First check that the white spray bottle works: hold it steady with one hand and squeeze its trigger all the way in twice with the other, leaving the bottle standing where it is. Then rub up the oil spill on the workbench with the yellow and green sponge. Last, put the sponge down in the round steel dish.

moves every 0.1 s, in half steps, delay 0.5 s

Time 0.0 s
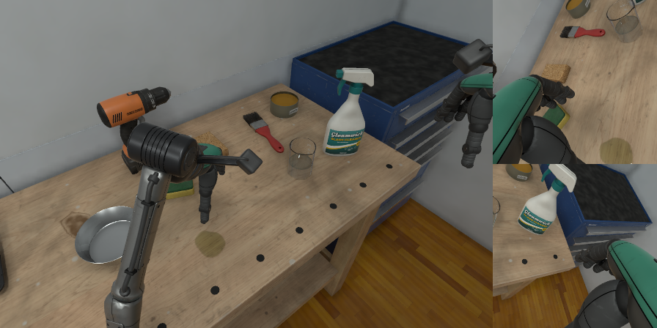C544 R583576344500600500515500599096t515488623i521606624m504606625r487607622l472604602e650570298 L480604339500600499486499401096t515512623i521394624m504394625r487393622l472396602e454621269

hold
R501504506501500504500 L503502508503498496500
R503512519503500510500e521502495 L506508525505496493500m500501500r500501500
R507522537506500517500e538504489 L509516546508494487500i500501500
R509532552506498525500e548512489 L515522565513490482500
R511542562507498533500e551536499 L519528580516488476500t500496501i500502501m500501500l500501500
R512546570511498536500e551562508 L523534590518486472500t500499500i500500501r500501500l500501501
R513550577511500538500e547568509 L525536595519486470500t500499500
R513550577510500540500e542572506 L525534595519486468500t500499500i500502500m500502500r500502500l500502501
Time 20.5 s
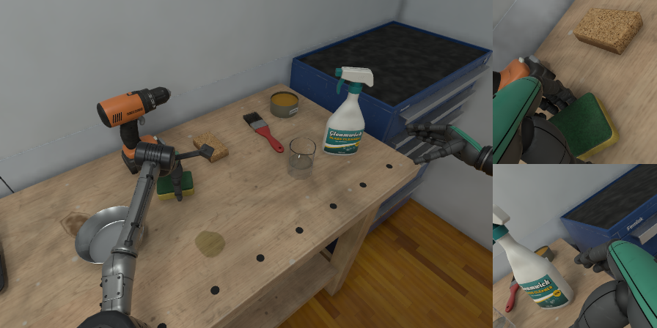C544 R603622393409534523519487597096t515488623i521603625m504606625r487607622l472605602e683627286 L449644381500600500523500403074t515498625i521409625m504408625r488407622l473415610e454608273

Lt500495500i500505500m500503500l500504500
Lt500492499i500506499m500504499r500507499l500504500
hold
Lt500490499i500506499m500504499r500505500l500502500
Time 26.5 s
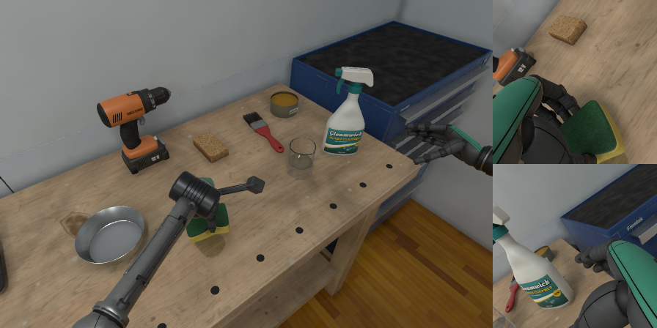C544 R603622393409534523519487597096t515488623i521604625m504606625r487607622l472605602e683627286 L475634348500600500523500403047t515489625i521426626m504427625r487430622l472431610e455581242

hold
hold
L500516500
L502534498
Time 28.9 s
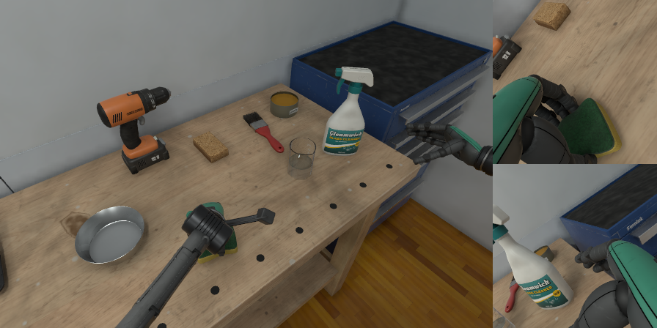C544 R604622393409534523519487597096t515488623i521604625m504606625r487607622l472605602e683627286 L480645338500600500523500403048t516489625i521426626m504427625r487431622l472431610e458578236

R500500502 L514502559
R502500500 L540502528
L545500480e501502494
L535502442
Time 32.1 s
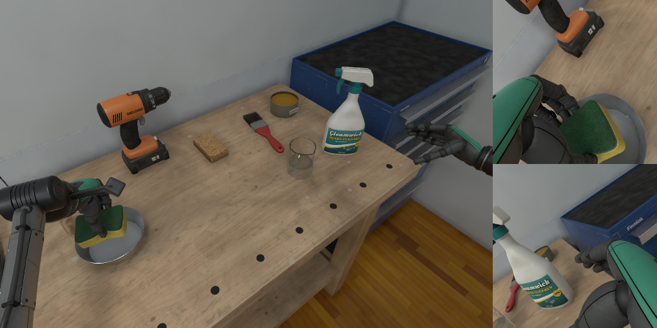C544 R603622393409534523519487597096t515488623i521604625m504606625r487607622l472605602e683627286 L420625340500600500523500403048t516489625i521426626m504426625r487431622l472431610e454588239

hold
hold
hold
hold
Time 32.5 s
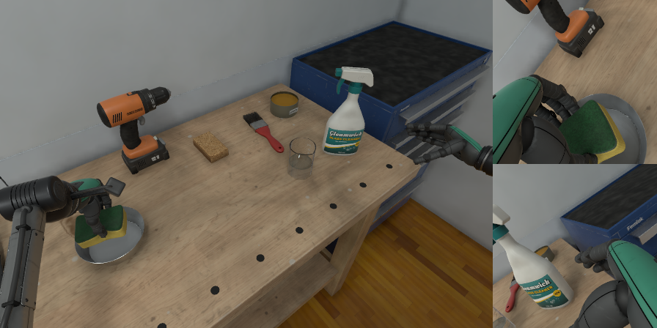C544 R603622393409534523519487597096t515488623i521604625m504606625r487607622l472605602e683627286 L420625340500600500523500403048t516489625i521426626m504426625r487431622l472431610e454588239

hold
hold
L502514498
L503530496
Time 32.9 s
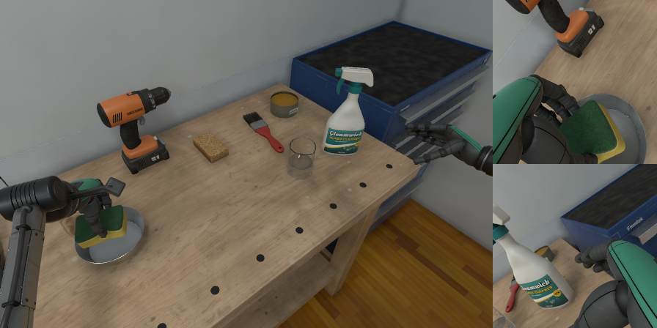C544 R603622393409534523519487597096t515488623i521604625m504606625r487607622l472605602e683627286 L420625340500600500523500403048t516489625i521426626m504426625r487431622l472431610e454588239

L503544496
L504550499
L502550498
L502546498
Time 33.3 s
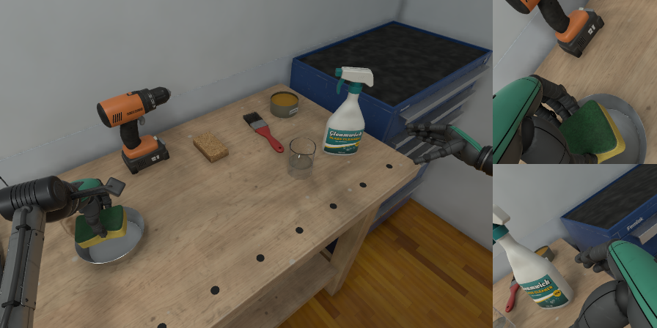C544 R603622393409534523519487597096t515488623i521604625m504606625r487607622l472605602e683627286 L420626340500600500523500403048t516489625i521426626m504426625r487431622l472431610e454588239

L500540498
L500532500
L500518500
hold
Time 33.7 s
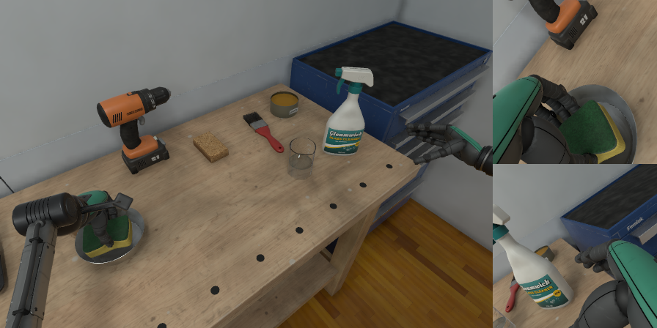C544 R603622393409534523519487597096t515488623i521604625m504606625r487607622l472605602e683627286 L421635340500600500523500403048t516489625i521426626m504426625r487431622l472431610e454589237

R500500500
hold
hold
hold
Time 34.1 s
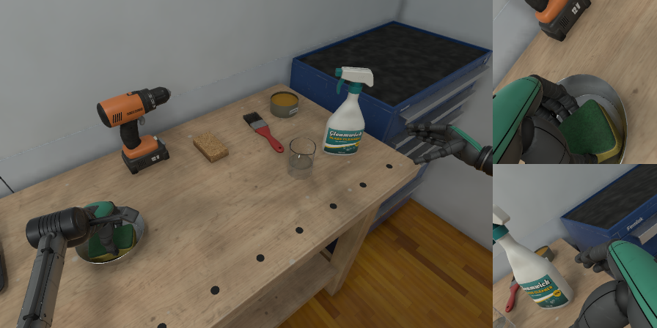C544 R603622393409534523519487597096t515488623i521604625m504606625r487607622l472605602e683627286 L421643340500600500523500403048t516489625i521426626m504426625r487431622l472431610e454590237

Lm500501500
Lt499497500i500499500m500498500r500498500l500496501
Lt499503500i500491501m500490501r500488501l500487501
Lt499507500i500484500m500484500r501484501l499480499
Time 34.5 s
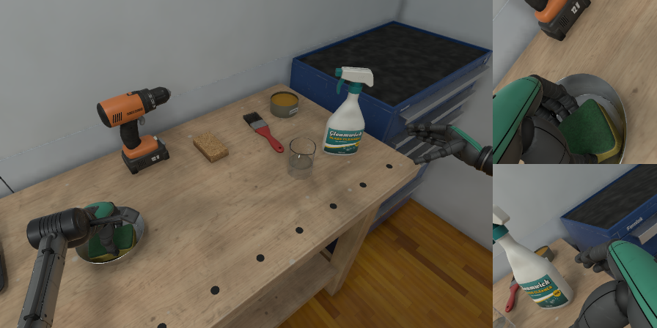C544 R604622393409534523519487597096t515488623i521604625m504606625r487607622l472605602e683627286 L421643340500600500523500403048t516489625i521426626m504426625r487431622l472431610e454590237

Lt499507500i500485500m500485500r501486500l500481497
Lt499506499i500490499r501485498
Li500496499r500492499
Lt500501500
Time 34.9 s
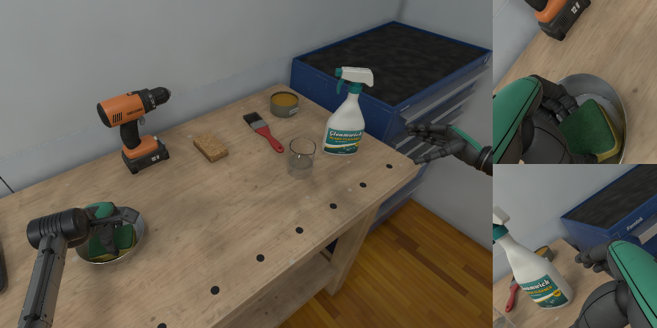C544 R604622393409534523519487597096t515488623i521604625m504606625r487607622l472605602e683627286 L421643340500600500523500403050t516490625i521425626m504425625r487429622l472428610e454590237

hold
L500488500i500501500
L500472500
L500454498
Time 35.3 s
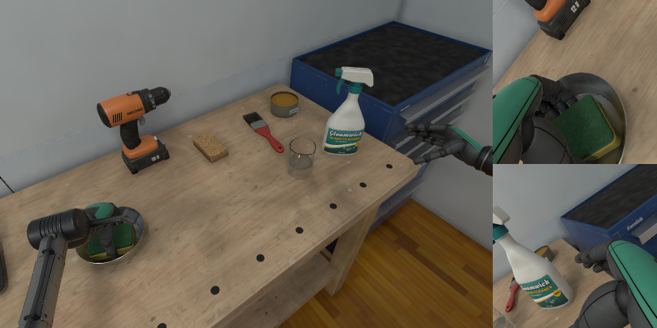C544 R603622393409534523519487597096t515488623i521604625m504606625r487607622l472605602e683627286 L420644340500600500523500403074t515497624i521409626m504409626r488410622l472407608e454590237

L500440498
L503428494
L509422491
L519420483
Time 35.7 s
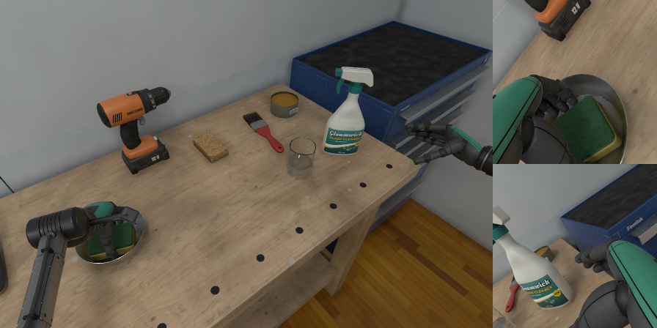C544 R603622393409534523519487597096t515488623i521604625m504606625r487607622l472605602e683627286 L421642340500600500523500403075t515498625i521408625m504408626r488408622l472407608e454590237

L528420474
L532426472
L530436474
L523452481
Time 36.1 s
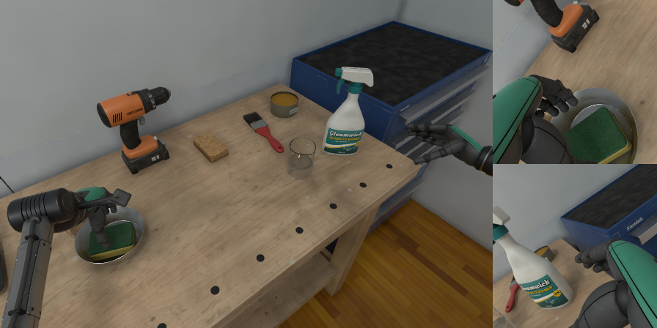C544 R603622393409534523519487597096t515488623i521604625m504606625r487607622l472605602e683627286 L421628339500600500523500403074t515498625i521409625m504408626r488408622l472407608e454588237

L516468486
L507482493
hold
hold
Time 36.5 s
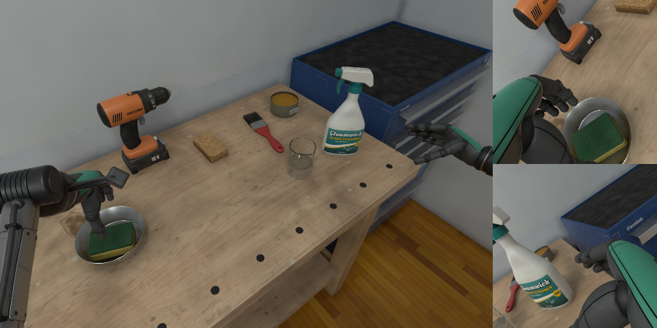C544 R604622393409534523519487597096t515488623i521604625m504606625r487607622l472605602e683627286 L427612334500600500523500403074t515498625i521409625m504408626r488408622l472407608e456585233

hold
hold
hold
hold
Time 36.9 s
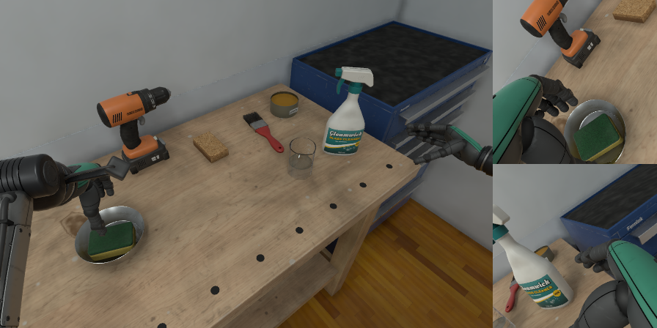C544 R604622393409534523519487597096t515488623i521604625m504606625r487607622l472605602e683627286 L430606332500600500523500403074t515498625i521409625m504408626r488408622l472407608e457583231

hold
hold
hold
hold
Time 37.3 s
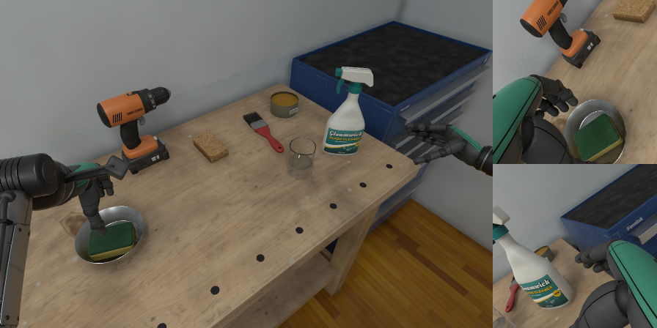C544 R603622393409534523519487597096t515488623i521604625m504606625r487607622l472605602e683627286 L430606332500600500523500403074t515498625i521409625m504408626r488408622l472407608e457583231

hold
hold
hold
hold
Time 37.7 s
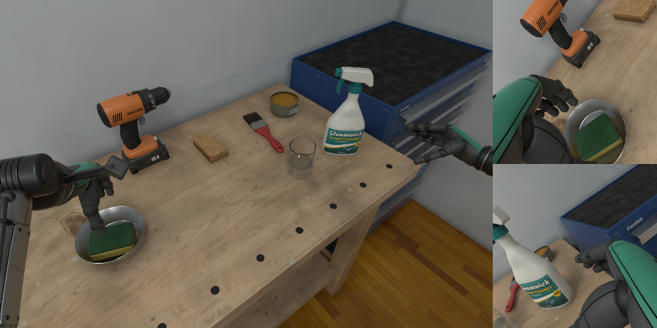C544 R603622393409534523519487597096t515488623i521604625m504606625r487607622l472605602e683627286 L430606332500600500523500403074t515498625i521409625m504408626r488408622l472407608e457583231

hold
hold
hold
hold
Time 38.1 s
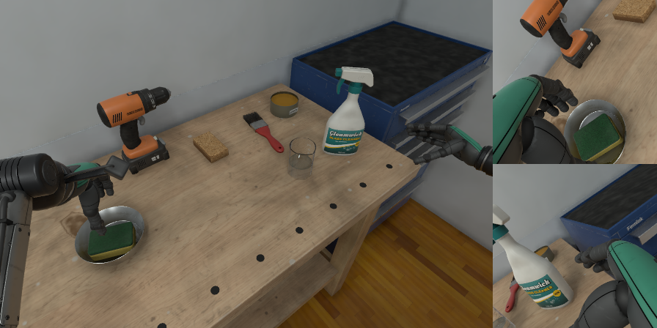C544 R603622393409534523519487597096t515488623i521604625m504606625r487607622l472605602e683627286 L430606332500600500523500403074t515498625i521409625m504408626r488408622l472407608e457583231

hold
hold
hold
hold
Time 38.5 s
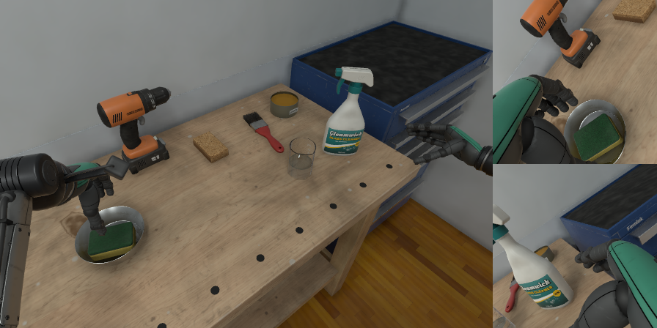C544 R603622393409534523519487597096t515488623i521604625m504606625r487607622l472605602e683627286 L430606332500600500523500403074t515498625i521409625m504408626r488408622l472407608e457583231

hold
hold
hold
hold
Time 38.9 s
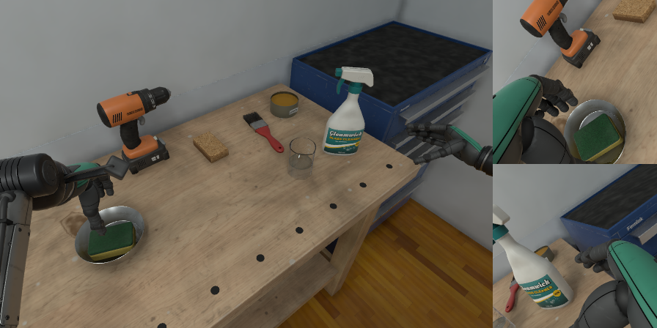C544 R603622393409534523519487597096t515488623i521604625m504606625r487607622l472605602e683627286 L430606332500600500523500403074t515498625i521409625m504408626r488408622l472407608e457583231

hold
hold
hold
hold
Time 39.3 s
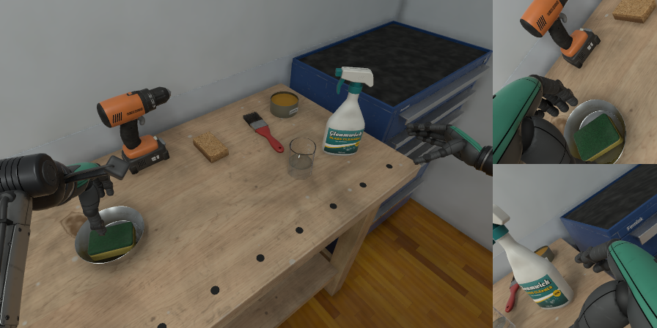C544 R603622393409534523519487597096t515488623i521604625m504606625r487607622l472605602e683627286 L430606332500600500523500403074t515498625i521409625m504408626r488408622l472407608e457583231

hold
hold
hold
hold
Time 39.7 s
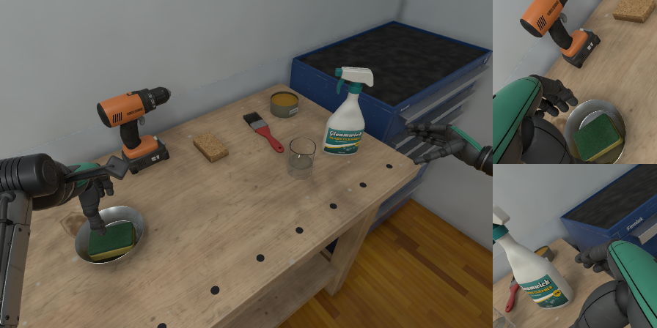C544 R603622393409534523519487597096t515488623i521604625m504606625r487607622l472605602e683627286 L430606332500600500523500403074t515498625i521409625m504408626r488408622l472407608e457583231

hold
hold
hold
hold
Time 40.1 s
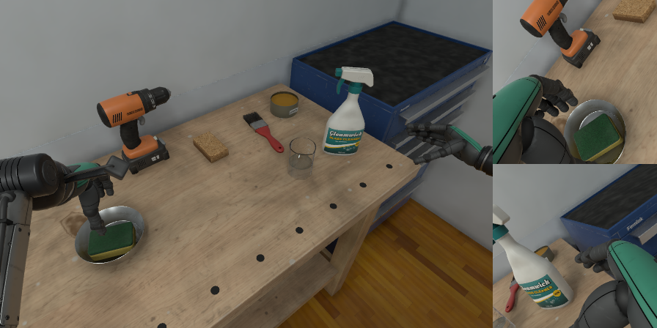C544 R603622393409534523519487597096t515488623i521604625m504606625r487607622l472605602e683627286 L430606332500600500523500403074t515498625i521409625m504408626r488408622l472407608e457583231

done
